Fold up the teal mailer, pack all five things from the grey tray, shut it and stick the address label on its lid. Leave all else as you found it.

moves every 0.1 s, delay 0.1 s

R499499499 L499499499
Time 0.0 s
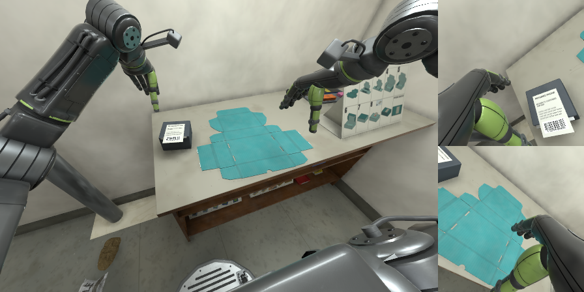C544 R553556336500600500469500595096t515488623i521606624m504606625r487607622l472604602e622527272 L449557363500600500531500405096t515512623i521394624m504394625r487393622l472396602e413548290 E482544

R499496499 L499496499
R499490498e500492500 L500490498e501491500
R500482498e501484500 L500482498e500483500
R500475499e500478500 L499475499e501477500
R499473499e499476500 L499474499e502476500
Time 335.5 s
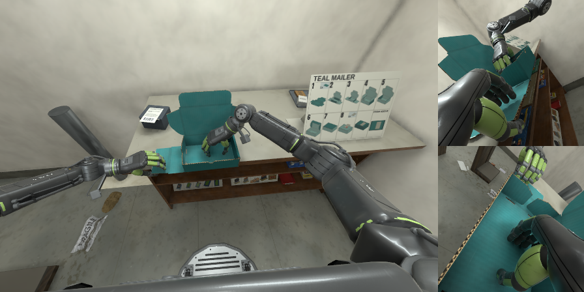C549 R498629353499600500401499489051t515515623i521580625m504582625r487583622l472585609e577586308 L439631332558579520426562474037t515479625i521428626m504427625r488427622l473425609e373569260 E496549

L501485500
L502485501500500499500
L502485502
L503485502
L504484502t500499499
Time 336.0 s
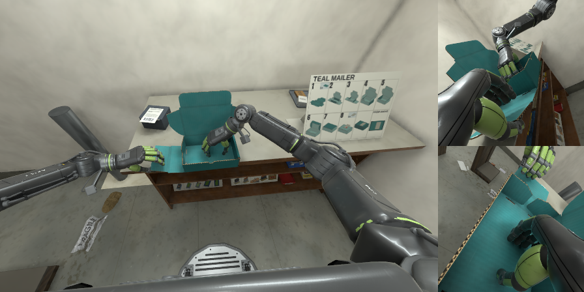C549 R498629353499600500401499489051t515515623i521580625m504582625r487583622l472585609e577586308 L439623333559578520426562474037t515479625i521428626m504427625r487427622l473425609e372565259 E496549

L505484503500501499500
L506485503
L508485503501500499500
L508485502
L508486502
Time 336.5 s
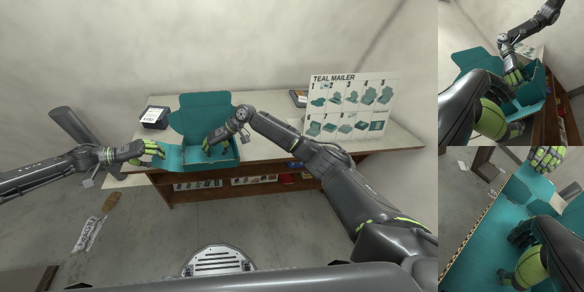C549 R498629353499600500401499489051t515515623i521580625m504582625r487583622l472585609e577586308 L442616334560577521427564475038t515480624i521428626m504427625r487427622l473425609e372563259 E496549

L509487503t500497500
L509487503500500499500
L509488502
L510488503
L511489503t499497500
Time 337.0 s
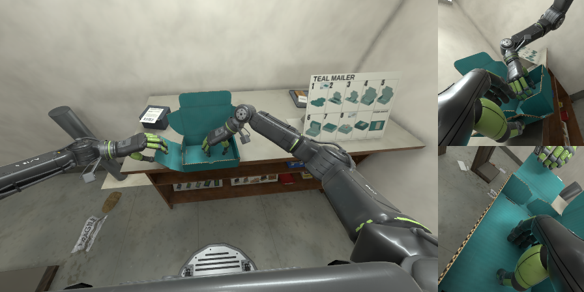C549 R498629353499600500401499489051t515515623i521580625m504582625r487583622l472585609e577586308 L446609336561576520428564475037t515480624i521428626m504427625r488427622l473425609e371561259 E496549

L512490502500500499500
L513490501
L514490501501500499500
L514491501
L514492501
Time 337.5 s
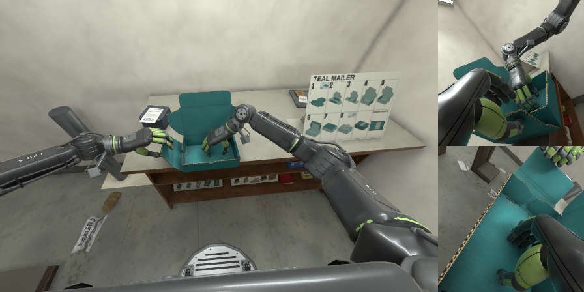C549 R498629353499600500401499489051t515515623i521580625m504582625r487583622l472585609e577586308 L453604337562575521429566475036t515479624i521428626m504427625r487427622l473425609e372560261 E496549

L514492501
L515493501500500499500
L515493500
L515495501t501498500
L515496501501500499500
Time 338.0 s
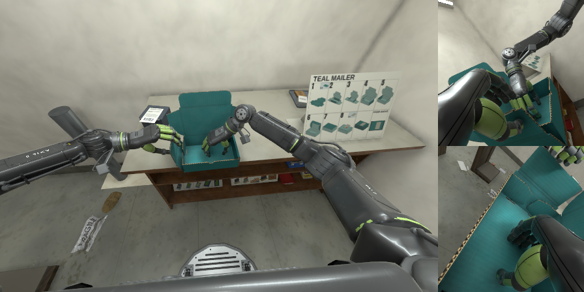C549 R498629353499600500401499489051t515515623i521580625m504582625r487583622l472585609e577586308 L460601337563575521429566475036t514479624i521428626m504427625r488427622l473425609e373560264 E496549

L512498500
L509499500
hold
hold
L501499500t501499499
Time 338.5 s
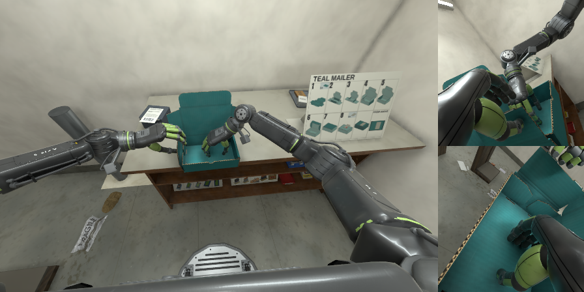C549 R498629353499600500401499489051t515515623i521580625m504582625r487583622l472585609e577586308 L464600338564574521430567476036t515478625i521428626m504427625r487427622l473425609e374561266 E496549

hold
L500499500
L496499499t501499500
L489500498t501500500
L483502498
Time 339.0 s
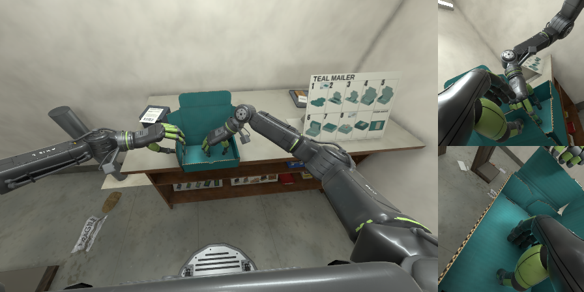C549 R498629353499600500401499489051t516515623i521580625m504582625r487583622l472585609e577586308 L463600338564574521430567476036t515478624i521428626m504427625r487427622l473425609e374561266 E496549

L479503497
L478504496
L478504497
L479504498
L479505498t500499501
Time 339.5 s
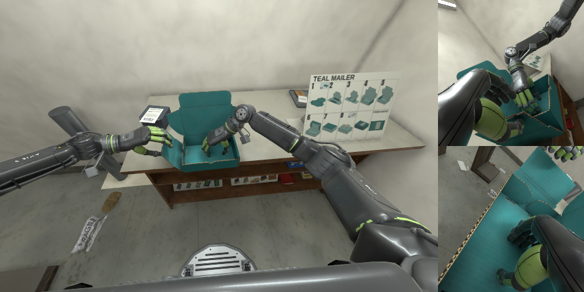C549 R498629353499600500401499489051t515515623i521580625m504582625r487583622l472585609e577586308 L451602336564574522430567476036t516479624i521428626m504427625r488427622l473425609e372561260 E496549

L479506498t500500501
L479506498
L480506500501504500500
L480507504501508500500e504501512
L481507508502511500500
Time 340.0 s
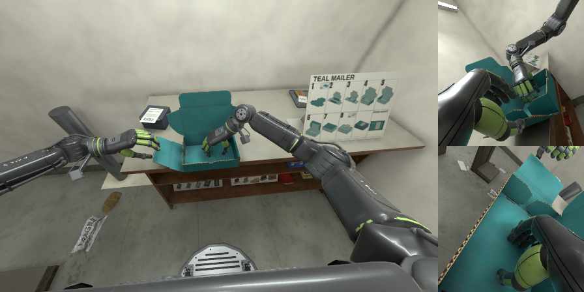C549 R498629353499600500401499489051t515515623i521580625m504582625r487583622l472585609e577586308 L439606336565574520429568479036t516479625i521428626m504427625r487427622l473425609e371561257 E496549

L482506511503512500500
L483510509504506499500
L483514506505499499500
L485517503505496499500
L489518503505496499500
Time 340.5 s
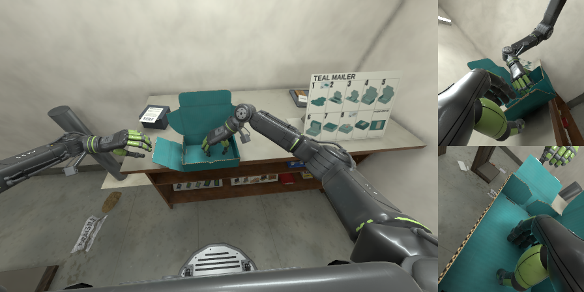C549 R498628353499600500401499489051t516515623i521580625m504582625r487583622l472585609e577586308 L429611340568571519429570491036t516479625i521428626m504427625r487427622l473425609e374564265 E496549

L494515504503496499500
L497510503502497500500
L500505502
hold
L501499500
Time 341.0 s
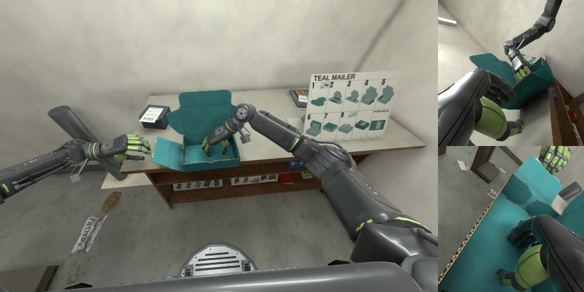C549 R498628353499600500401499489051t515515623i521580625m504582625r487583622l472585609e577586308 L426617342567570525430571491036t516479625i521428626m504427625r487427622l473425609e375568266 E496549

hold
L501500499
L504505501501499500500
L507509502
L511507503502498500500
L513502503502498500500
L515496502503498500500
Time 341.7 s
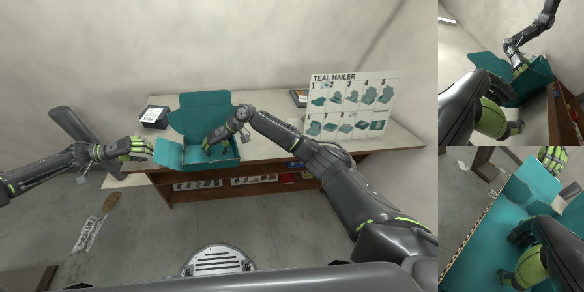C549 R498628353499600500401499489051t516515623i521580625m504582625r487583622l472585609e577586308 L428620343567569527430571491036t516479625i521428626m504427625r487427622l473425609e376569266 E496549

L515492502503497501500
L514490502503497501500
L513489502503497500500
L513490502503497500500
L513491501503497500500
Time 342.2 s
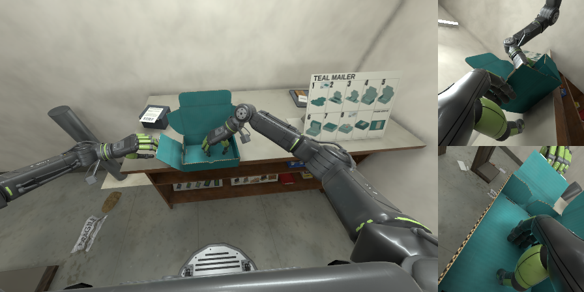C549 R498628353499600500401499489051t515515623i521580625m504582625r487583622l472585609e577586308 L435617345565568534430571491036t516479625i521428626m504427625r487427622l473425609e375569264 E496549

L514492502503497500500
L515492502503496501500
L515491503504496501500
L515491502504497500500m500501500
L515493501503497500500
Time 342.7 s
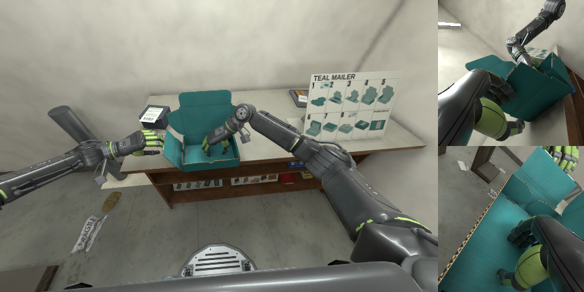C549 R498628353499600500401499489051t515515623i521580625m504582625r487583622l472585609e577586308 L442613346562566542430571491036t516479625i521428626m504427625r487427622l473425609e374568262 E496549

L516494501503497500500
L516495501504497500500m501499500
L517496502504497501500
L517495502504496501500m500498500e501500502
L517495501503496500500
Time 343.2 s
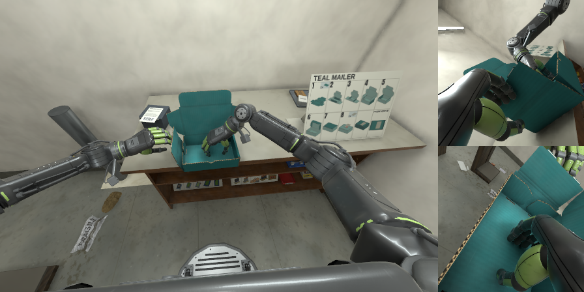C549 R498628353499600500401499489051t515515623i521580625m504582625r487583622l472585609e577586308 L450610348559563550430571492036t516479625i521428626m505428625r487427622l473425609e374569262 E496549

L513497500503497500500
L509498500i500498500
L507499500501499500500
L507499500502499500500i500497500
L507500499502498501500
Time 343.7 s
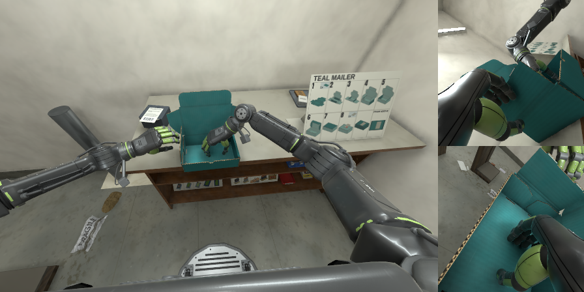C549 R498629353499600500401499489051t516515623i521580625m504582625r487583622l472585609e577586308 L456609348556561555431572491036t516479625i521429625m504427625r487427622l473425609e375570263 E496549

L507500499
L507500500501499500500i501496500
L508500500502499500500
L509501499502499500500i501495501
L509502499501499501500
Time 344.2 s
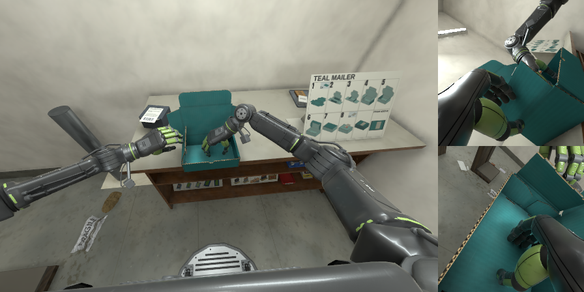C549 R498629353499600500401499489051t516515623i521580625m504582625r487583622l472585609e577586308 L459609349554560559430571492036t516479625i521430624m504427625r487427622l473425609e375573263 E496549

L508502500501498502500
L507503500502498502500i501495501
L506504500502498502500i500495501
L506505500502498503500
L506505501502498503500
